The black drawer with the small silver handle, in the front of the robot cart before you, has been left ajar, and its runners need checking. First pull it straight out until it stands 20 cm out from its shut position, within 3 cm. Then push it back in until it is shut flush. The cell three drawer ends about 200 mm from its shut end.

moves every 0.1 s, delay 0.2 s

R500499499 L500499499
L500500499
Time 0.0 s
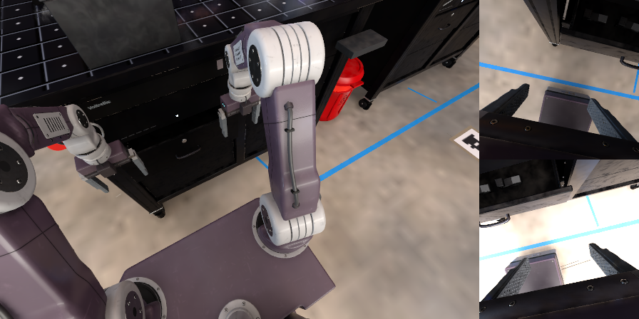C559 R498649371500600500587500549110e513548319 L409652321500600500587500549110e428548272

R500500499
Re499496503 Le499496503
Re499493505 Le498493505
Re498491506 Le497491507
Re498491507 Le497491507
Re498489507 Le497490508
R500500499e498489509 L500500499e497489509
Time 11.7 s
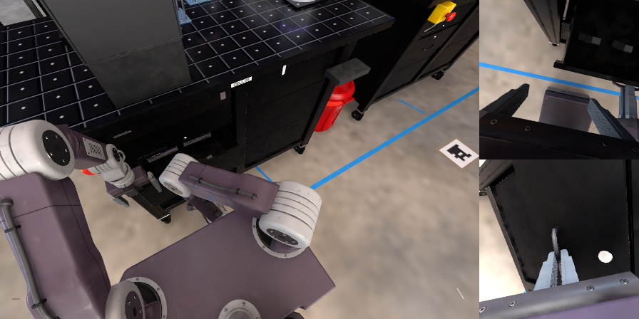C559 R454723353464556575473417549010e460625310 L409687321500600500587500549110e422565289

R508499488
R507499488
R507499489
R507499489
R506499490
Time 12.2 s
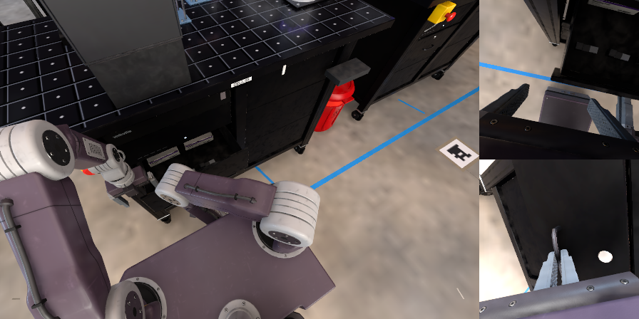C559 R457723348464556575473417549010e459627305 L409687321500600500587500549110e422565289

R506499491
R505499492
R505499492
R505499493
R504499495
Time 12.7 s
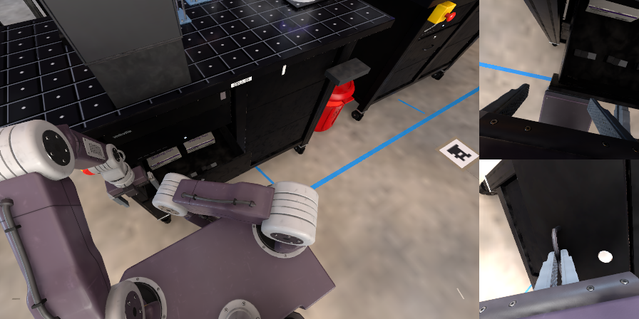C559 R460723343464556575473417549010e457628300 L409687321500600500587500549110e422565289

R503499497
R502499498
hold
hold
hold
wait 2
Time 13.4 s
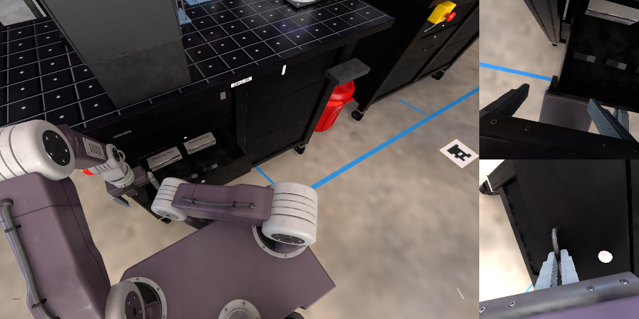C559 R461723342464556575473417549010e457629297 L409687321500600500587500549110e422565289

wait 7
R500499501
R499499503
R497499506
R496499508
R495499509
R495499510
R495499511
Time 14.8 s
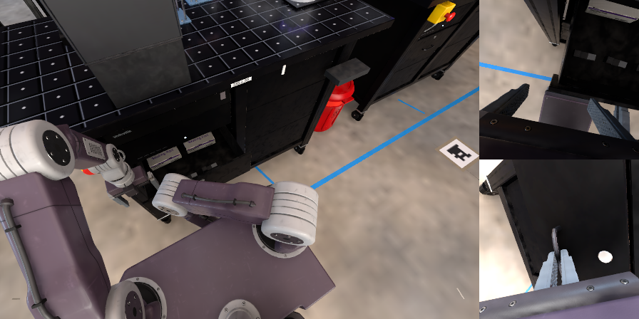C559 R459723344464556575473417549010e457628302 L409687321500600500587500549110e422565289

R494499511
R494499511
R494499512
R493499513
R493499513
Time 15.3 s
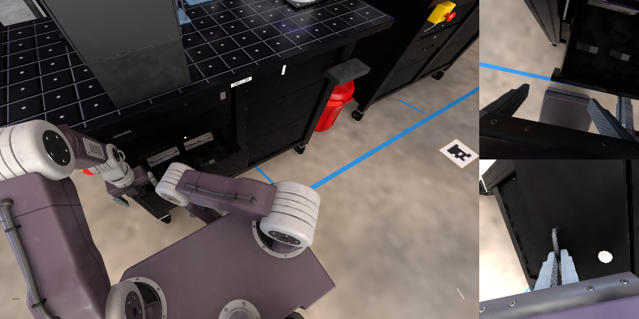C559 R456723349464556574473417549010e459626307 L409687321500600500587500549110e422565289

R493499513
R493499513
R493499514
R493499515
R492499515
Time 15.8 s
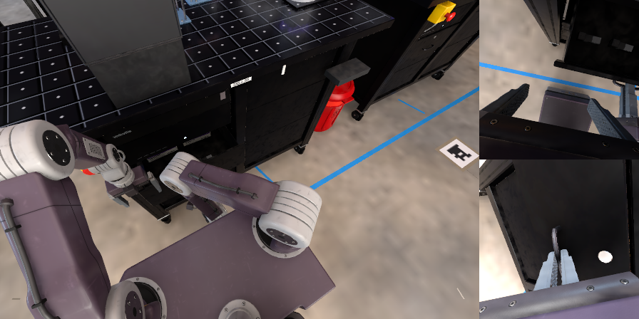C559 R453723356464556574473417549010e461624314 L409687321500600500587500549110e421565289

R492498514
R493499513
R493499514
R492499514
R492499513
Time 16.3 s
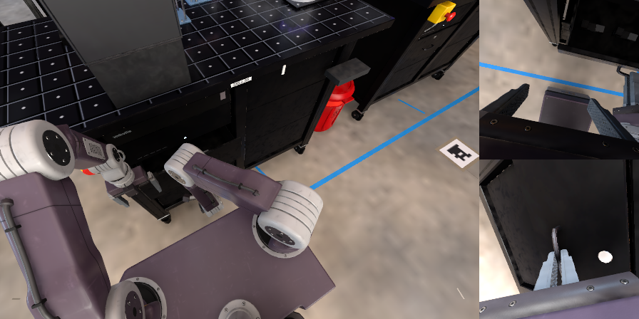C559 R448723364464556574472417549010e464622319 L409687321500600500587500549110e421565289

R493499513
R493499513
R493499512
R494499511
R494499511
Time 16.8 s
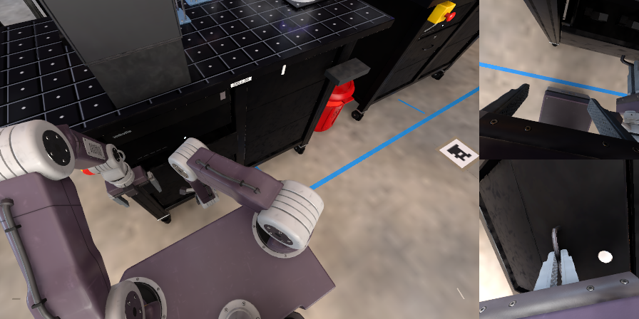C559 R444723372464556575473417549010e466621322 L409687321500600500587500549110e421565289

R494499510
R495499510
R495498509
R496499508
R496499507
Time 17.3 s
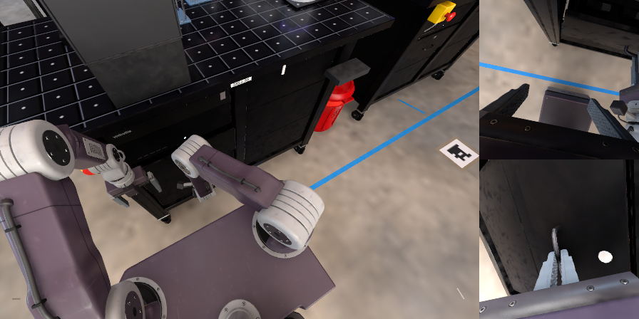C559 R441723377464556575473417549010e467621325 L409687321500600500587500549110e421565289

R497499506
R497499505
R498499503
hold
hold
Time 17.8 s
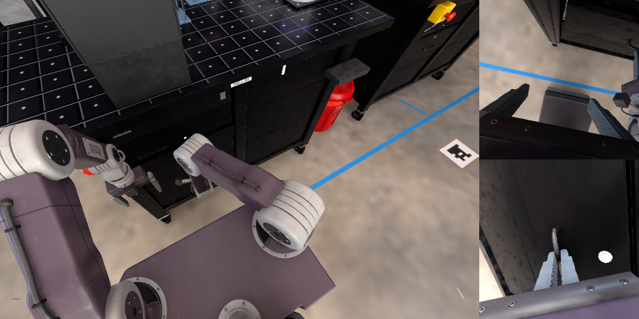C559 R439723381464556575473417549010e468622326 L409687321500600500587500549110e422565289

hold
R500499501
R499499502
R498499503
R498499503
R498499503
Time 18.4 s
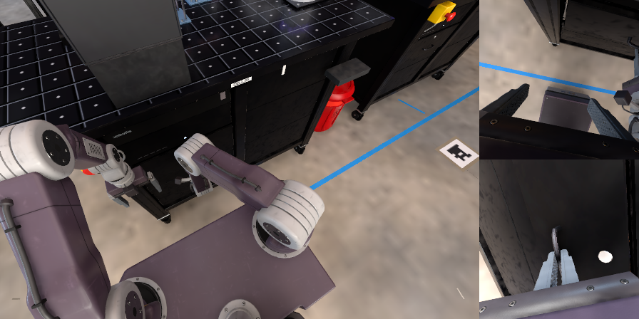C559 R438723382464556575473417549010e469622326 L409687321500600500587500549110e422565289

R498499504
R497499506
R496499507
R495499509501500501500
R495499510
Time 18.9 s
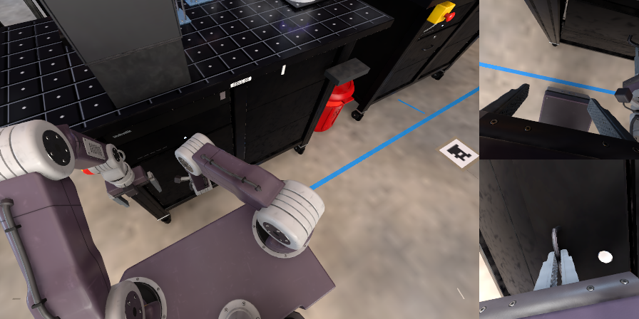C559 R437723384464557574472418549010e469622327 L409687322500600500587500549110e421565290

hold
hold
R496499508
R497499506
R498499503
R499499502501500501514
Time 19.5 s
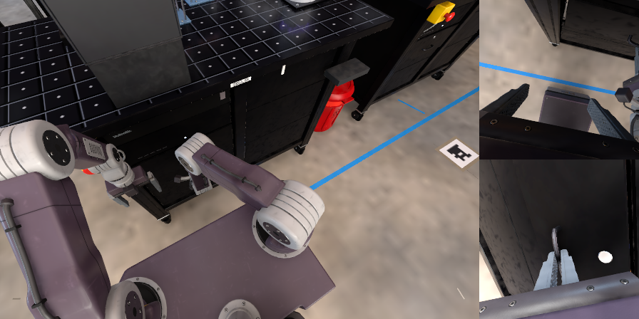C559 R437723384464557574472418549010e469622327 L409687322500600500587500549110e421565290

R499499501501500501511
hold
hold
R500499500
R502497497
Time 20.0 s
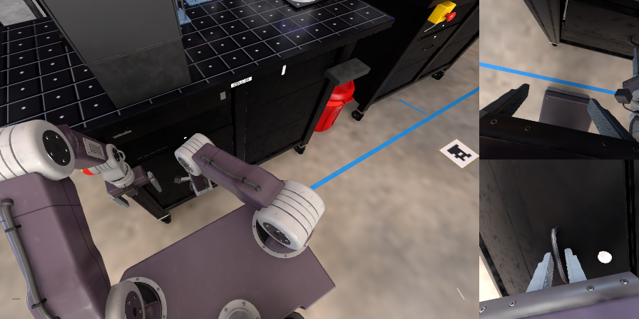C559 R437723383464556575473417549024e469622326 L409687321500600500587500549110e422565289

R504494492
R507490487
R509487484500500500523
R511484480
R512483477500500500540
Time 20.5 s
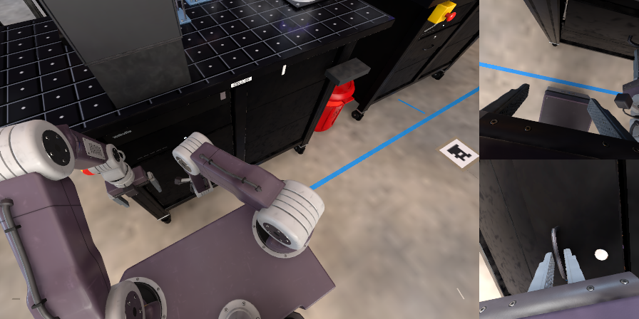C559 R439721380464556575473417549021e468619325 L409687321500600500587500549110e422565289

R512482476500500500540
R511482476501500500540
R511483478501500500540
R510485480500500500518
R507488484
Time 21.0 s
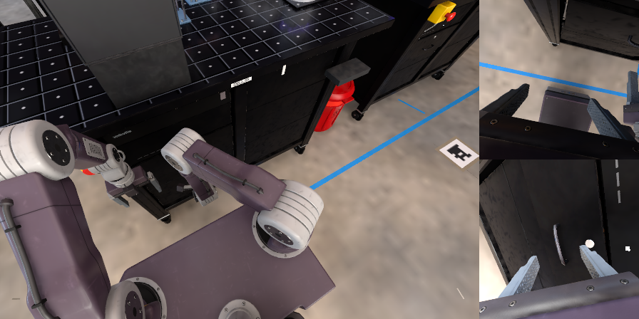C559 R445712368464556575473417549092e464611321 L409687321500600500587500549110e422565289

R505491489
R503495494
R502498498
hold
hold
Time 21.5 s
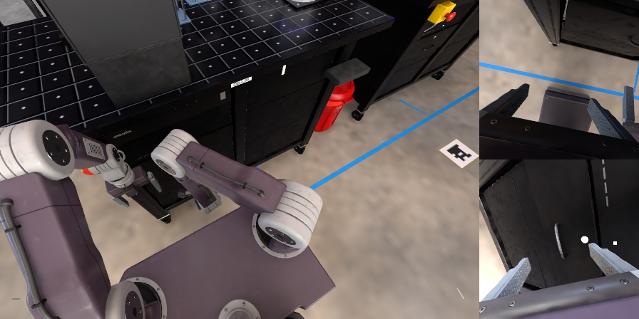C559 R448706361464556574473417549110e461606317 L409687321500600500587500549110e422565289

hold
hold
hold
hold
hold
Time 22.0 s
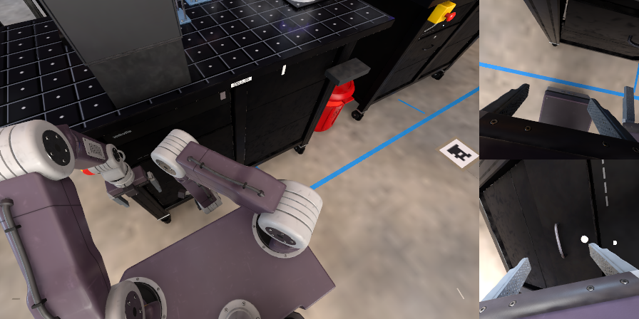C559 R448706361464556575473417549110e461606317 L409687321500600500587500549110e422565289

hold
hold
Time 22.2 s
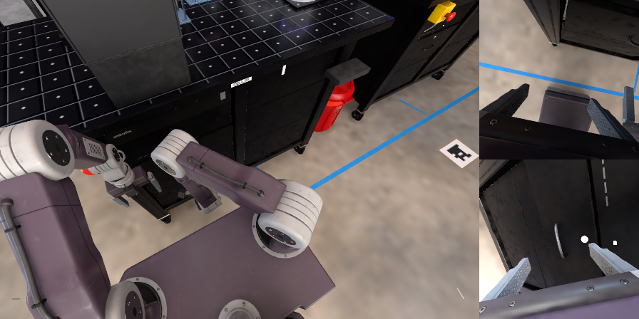C559 R448706361464556575473417549110e461606317 L409687321500600500587500549110e422565289

hold
hold
hold
hold
hold
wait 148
done
